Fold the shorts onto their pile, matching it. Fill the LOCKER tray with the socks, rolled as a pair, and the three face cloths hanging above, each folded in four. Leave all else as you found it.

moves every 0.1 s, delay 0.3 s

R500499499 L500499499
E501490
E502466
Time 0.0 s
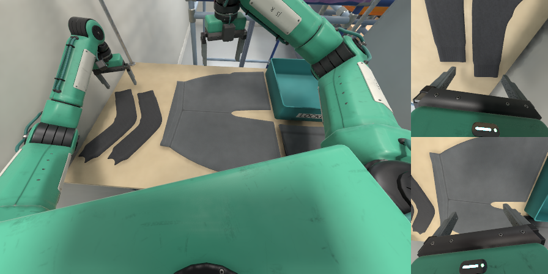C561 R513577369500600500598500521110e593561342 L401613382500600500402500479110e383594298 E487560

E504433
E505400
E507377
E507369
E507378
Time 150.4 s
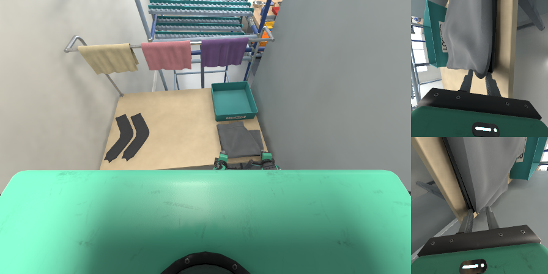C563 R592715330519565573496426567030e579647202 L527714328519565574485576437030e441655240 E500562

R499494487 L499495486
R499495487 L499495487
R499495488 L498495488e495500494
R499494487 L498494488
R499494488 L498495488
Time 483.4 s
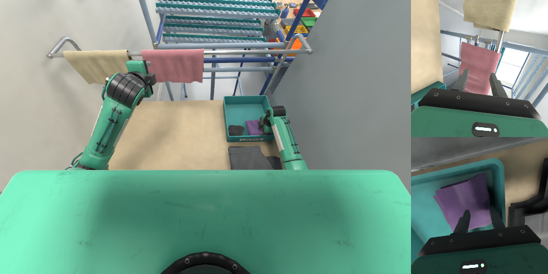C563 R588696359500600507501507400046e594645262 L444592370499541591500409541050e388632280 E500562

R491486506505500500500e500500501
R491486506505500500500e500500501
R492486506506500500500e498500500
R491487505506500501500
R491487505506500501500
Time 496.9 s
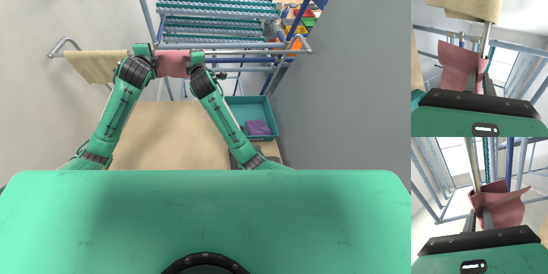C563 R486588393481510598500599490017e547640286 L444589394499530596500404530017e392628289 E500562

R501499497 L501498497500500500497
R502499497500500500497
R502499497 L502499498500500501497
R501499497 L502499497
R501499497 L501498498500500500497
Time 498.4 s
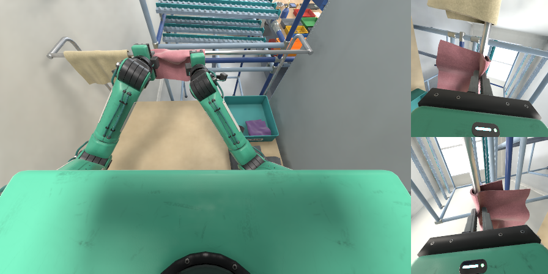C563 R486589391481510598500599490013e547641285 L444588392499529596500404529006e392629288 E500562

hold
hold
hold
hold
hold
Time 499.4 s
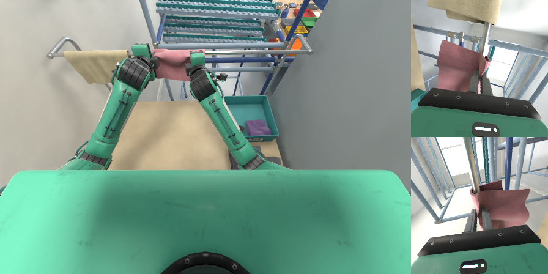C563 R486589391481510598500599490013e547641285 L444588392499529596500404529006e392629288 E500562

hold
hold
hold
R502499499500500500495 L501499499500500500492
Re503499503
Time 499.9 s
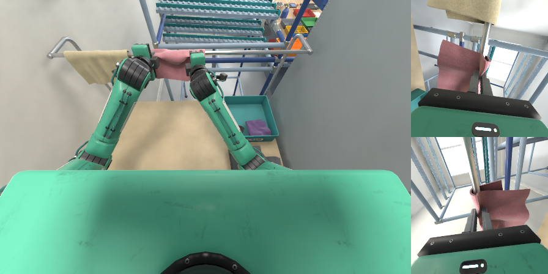C563 R486589391481510598500599490013e547641285 L444588392499529596500404529006e392629288 E500562

hold
R501499499500500500497
hold
R501499499500500500497
hold
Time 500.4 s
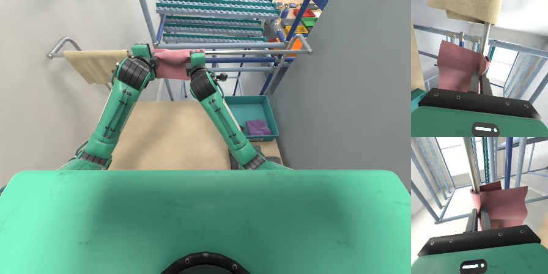C563 R487589391481510598500599489006e548641285 L444588391499529596499404529005e392629288 E500562

hold
hold
hold
hold
hold
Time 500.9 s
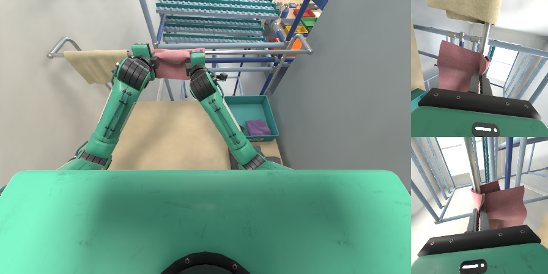C563 R486589391481510598500599490005e548641286 L444588392499529596499404529005e392629288 E500562

R502495495499500501500 L501494495501500500500
R502490490497500500500 L501490490503500500500
R502487488497500500500 L500488487503500501500
R502486487497500500500 L500487487503500501500
R503486488496500500500 L500487488503500500500
R503486489496500500500e495494508 L501488488503500500500
R502487489497500500500e495494507 L501488488503500500500
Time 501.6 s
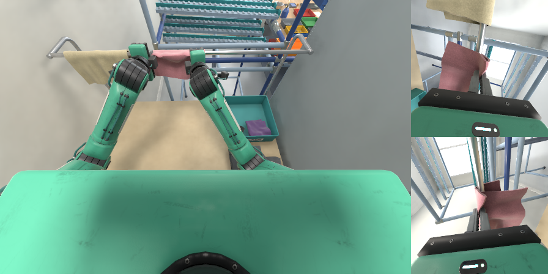C563 R487585388481514597500599486005e546640286 L444584388499526597500403526005e391629287 E500562

R502488488496500500500e494495506 L501488488503500500500
R502489486496500500500e492495505 L501489487500500500500
R502490485495501500500e491496504 L501490486497500500500
R502491485495501500500 L502491485496500500500
R501491486495500500500 L502491485496500500500
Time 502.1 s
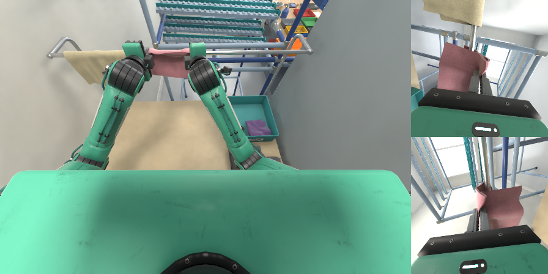C563 R487579383481520596500598480005e543638288 L444579382499521598500402521005e389629286 E500562

R501492485495500500500 L502491485496500500500
R502492485495500500500e500494509 L502493485495500500500
R502497485495500500500e507495511 L501497485495500500500
R502502485495500500500e507497507 L502502485495500500500
R502505485495500500500e502500501 L502505485495499500500
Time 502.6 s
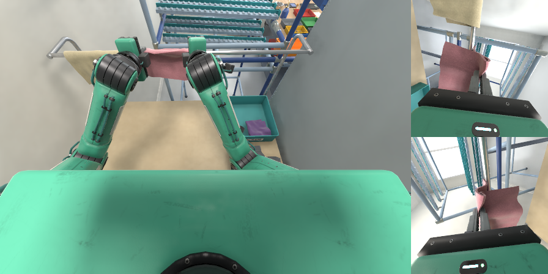C563 R487574374482529594500596471005e538636290 L444575374499529596500404529005e389626289 E500562

R501504486496500500500 L501504486496500500500
R501503490497500500500 L501502491497500500500
hold
hold
R502499500
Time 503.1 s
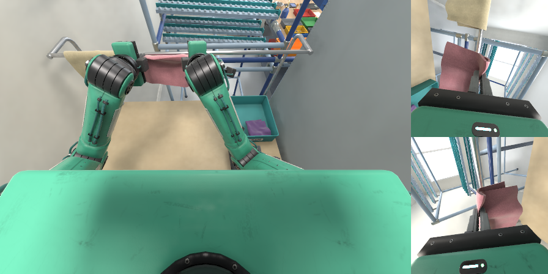C563 R488576368482536592500593464005e540635292 L444576368499536593500407536005e389626290 E500562

hold
hold
hold
hold
hold
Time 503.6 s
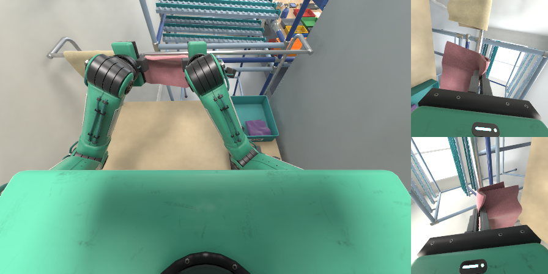C563 R488576367482537591500593463005e539635292 L444576367499537593499407537005e389625290 E500562

hold
hold
hold
hold
hold
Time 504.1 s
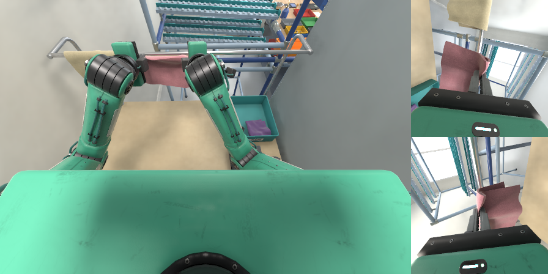C563 R488576367482537591500593463005e539635292 L444576367499537593499407537005e389625290 E500562

hold
hold
hold
hold
hold
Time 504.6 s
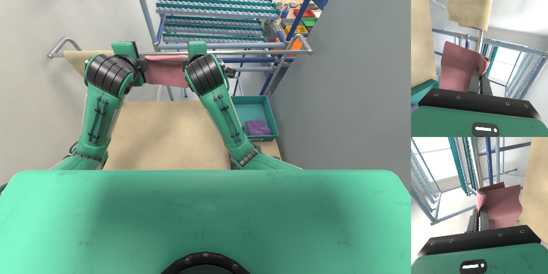C563 R488576367482537591500593463005e539635292 L444576367499537593499407537005e389625290 E500562

hold
hold
hold
hold
hold
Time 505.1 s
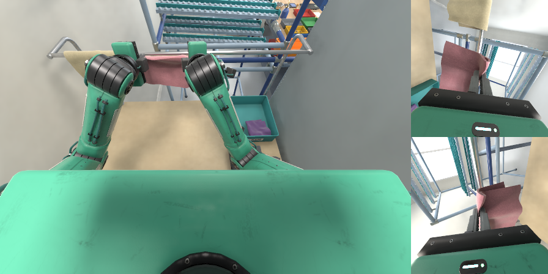C563 R488576367482537591500593463005e539635292 L444576367499537593499407537005e389625290 E500562

hold
hold
hold
hold
hold
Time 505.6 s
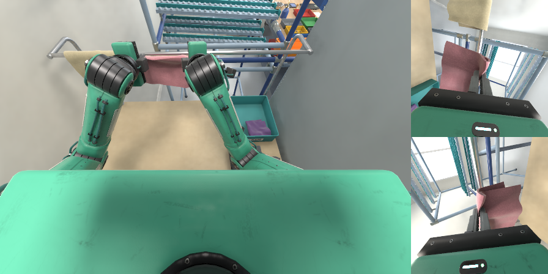C563 R488576367482537591500593463005e539635292 L444576367499537593499407537005e389625290 E500562

hold
hold
R504513499498500500500 L504513498497500500500
R508527499496500500500 L508527499495500500500e504513488
R509533499495500500500 L510533499495500500500e505515484
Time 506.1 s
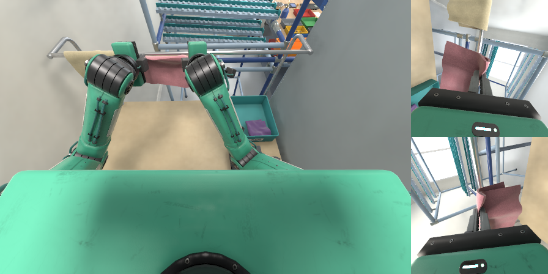C563 R488576367482537591500593463005e539635292 L444576367499537593499407537005e389625290 E500562

R509532500494500500500 L510533499495500500500e504513485
R509532500494500500500 L509533499495500500500e503511485
R509532500495500500500 L508533500494500501500e503510487
R509533500495500500500 L508532500494500500500
R510533499494500500500e514510486 L509532499495500500500
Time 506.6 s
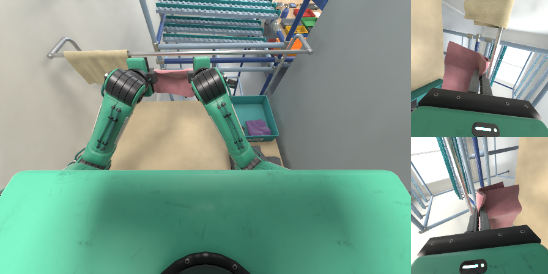C563 R491591368482544588500590455005e544640285 L447591368499544590499410544005e391631284 E500562

R510533499494500500500e515509487 L509532498495500500500
R508532499495500500500e513508486 L509532499495500500500
R507535499496500500500e513508483 L507535500495500500500
R507537498497500500500e514509481 L506537500
R507538498497500500500e514508480 L506538499498500500500
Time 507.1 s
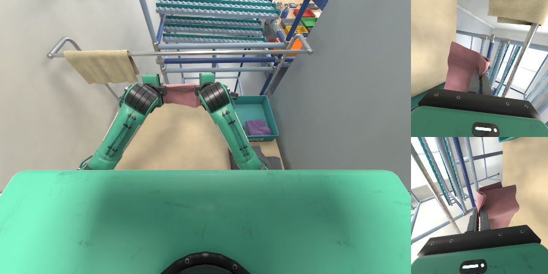C563 R495609368482552583500585447005e551646277 L451609368499553585499415553005e393636277 E500562

R506538499e513507482 L506538499497500500500
R506538500498500500500e513506483 L507538500497500500500
R506538499497500500500e512505484 L507538500498500500500
R507538499497500500500e512504485 L506538499498500500500
R506539499498500500500e511504486 L506538499497500500500
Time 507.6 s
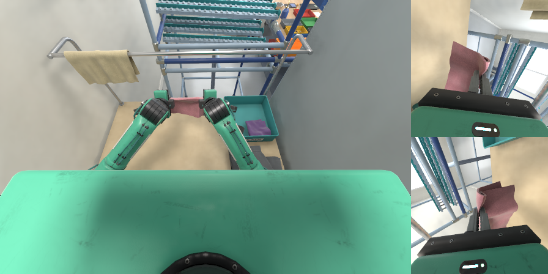C563 R498628368482556581501582443005e558650266 L454628368499557582499418557005e394640268 E500562

R506539499498500500500 L506538499497500500500
R506538500497500500500 L507538499497500500500
R506538500 L506539498
R506539499498500500500e509501492 L506538498498500500500
R506539499497499500500 L506537498497500500500
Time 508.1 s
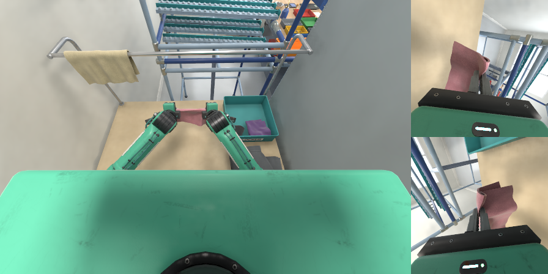C563 R501651369482560578501579439005e564652258 L457652369499561579499421561005e396644261 E500562

R507535499 L506535499
R505522499498500501500 L504522500
L501506499499501500500
L500499498
hold
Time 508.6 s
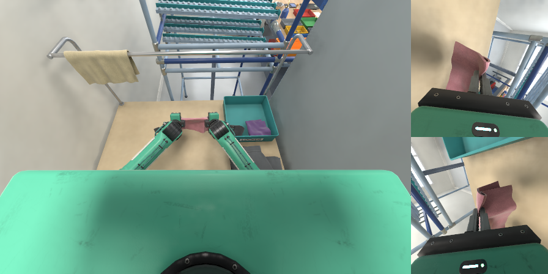C563 R504672369482563576501577436005e567653253 L460672369499564577499423564005e400646257 E500562

hold
hold
R500499499 L500499500
hold
hold
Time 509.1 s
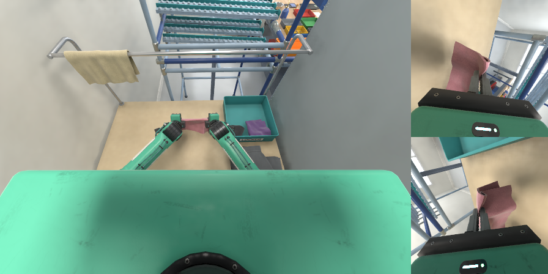C563 R504672369481563575500577436005e567653252 L460672369500564577500423564005e400646257 E500562

R500499499
hold
hold
hold
hold
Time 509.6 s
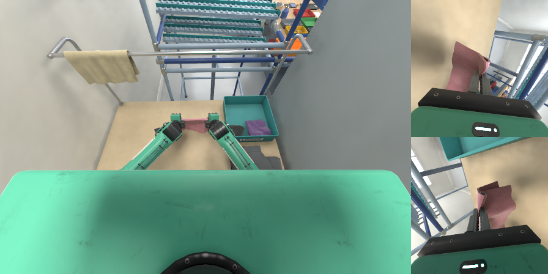C563 R504672369481563575500577436005e567653252 L460672369500564577500423564005e400646257 E500562

R500505498 L500505498
R500512497 L500512496
R500515496e502501497 L501515495
R501514495e502501497 L501514495
R501515495500500500500e501501496 L500514496
R501514496e500500496 L500514495
R500513493e500500494 L501513492
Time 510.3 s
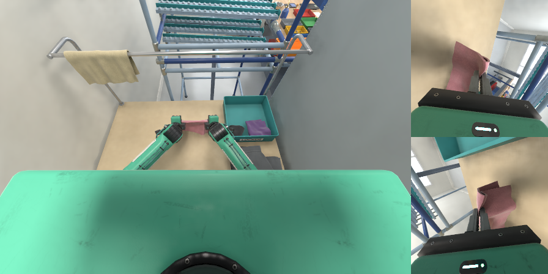C563 R504676368481563575500577436005e567654251 L460676368500564577500423564005e400647255 E500562

R500511489e500501492 L501511489
R501510487499500500500 L501510488499500500500
R501509488 L501510488
R501510488499500500500 L500510487
R501510488 L500510487
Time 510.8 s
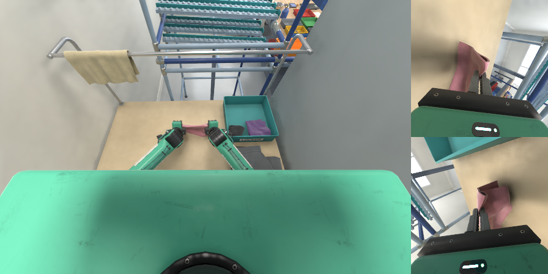C563 R504684365481563575500577436005e567654247 L460684365500564577500423564005e400648251 E500562

R501510488499500500500 L501510488499499500500
R501511488 L501511488
R500510489 L501510488499500500500
R500510488499500500500e502500493 L501510488
R500510488e502500493 L500510488499500500500
